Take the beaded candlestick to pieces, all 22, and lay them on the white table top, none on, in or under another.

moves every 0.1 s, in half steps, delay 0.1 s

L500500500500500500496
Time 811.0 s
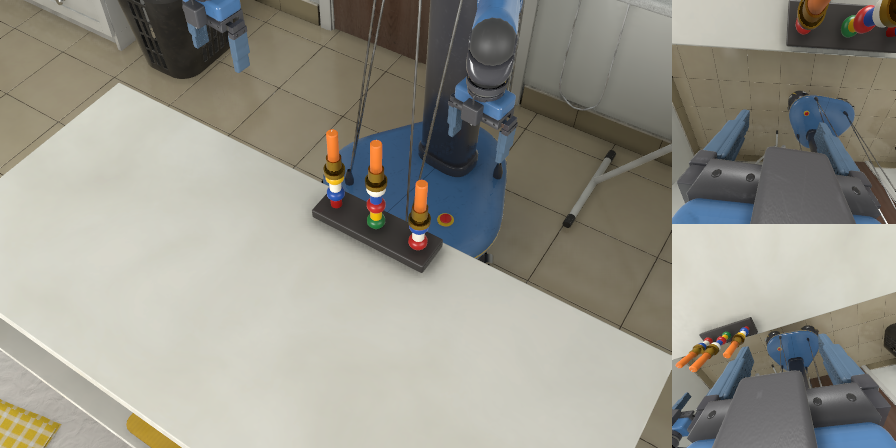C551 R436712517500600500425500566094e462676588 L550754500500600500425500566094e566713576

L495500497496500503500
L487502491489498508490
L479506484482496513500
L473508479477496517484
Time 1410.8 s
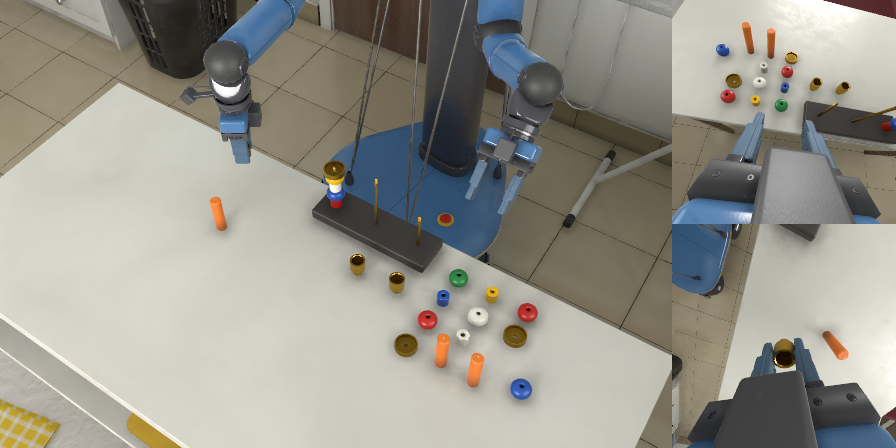C551 R435775518500600500492500400029e463723593 L551766474460570441417500556054e569755582

R457522522500532500500
R459524522500532500500
R463526519500534500500
R471528516500532500500
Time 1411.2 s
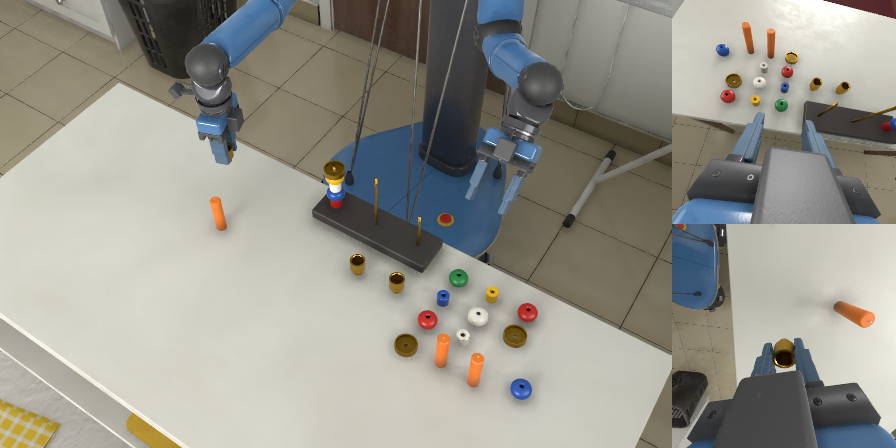C551 R425780522500600500467500406029e458724595 L551766474460570441417500556054e569755582

R476534515500526500500
R480538512500522500500
R486542506499520502500
R494546499499518502500
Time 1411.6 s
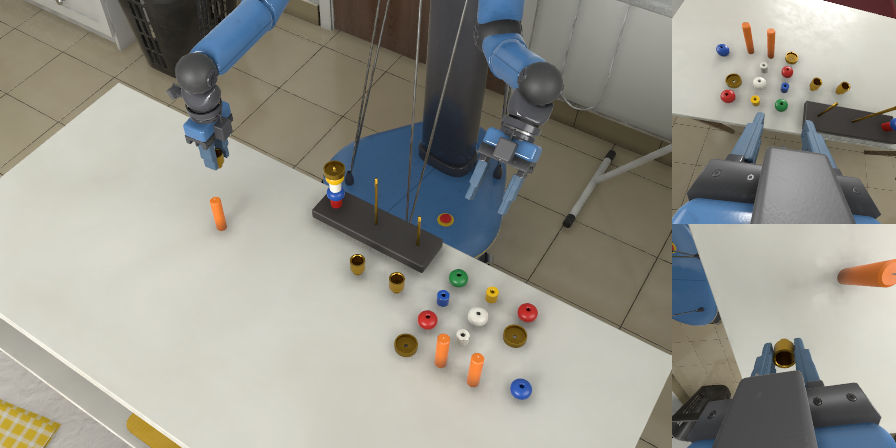C551 R420789525500600500449500414029e456724596 L551766474460570441417500556054e569755582

R499536497500514500500
R501522498500510500500
R500510500
R502502501
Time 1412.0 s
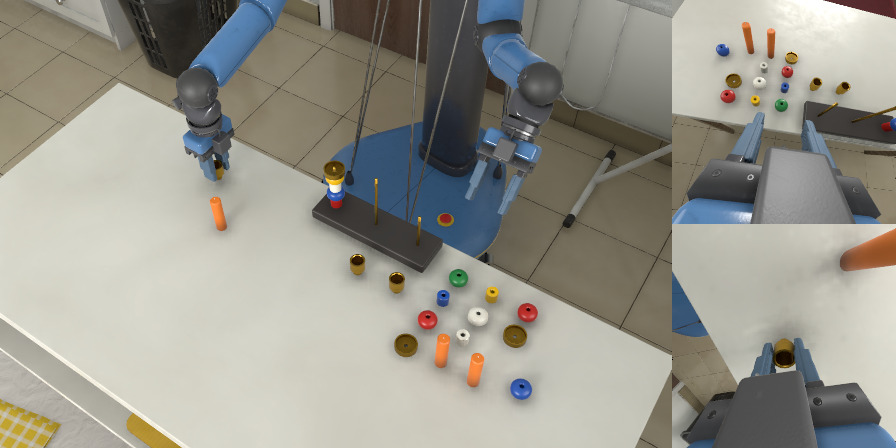C551 R420796525500600500441500420029e456722595 L551766474460571441417500556054e569755582

hold
hold
hold
R500500500
R500502500
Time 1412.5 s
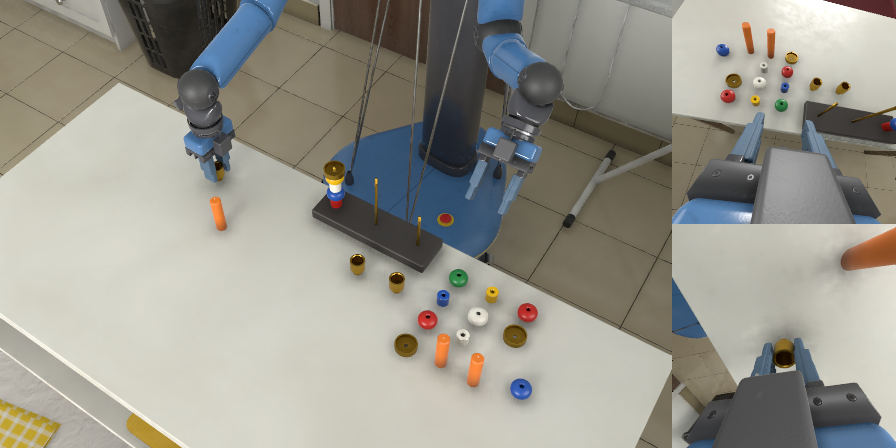C551 R420796525500600500441500419029e456722595 L551766474460570441417500556054e569755582

hold
R502502501
hold
R500502500
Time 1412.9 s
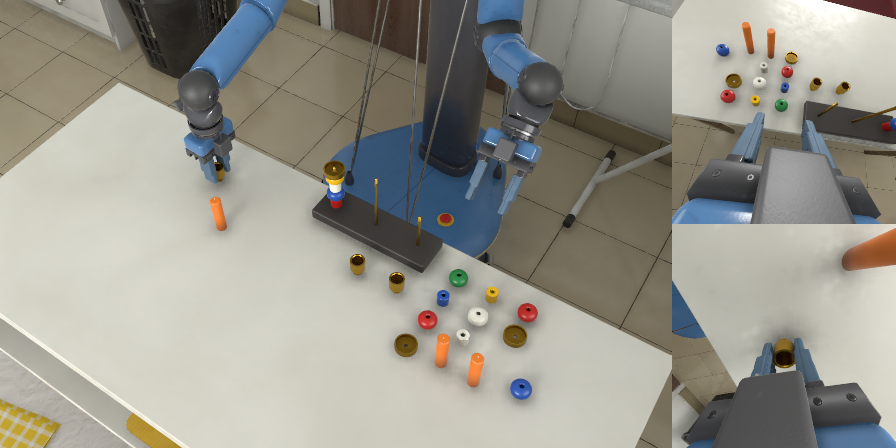C551 R420797525500600500441500419029e456722595 L551766474460570441417500556054e569755582

hold
R500500500
R502502501
hold
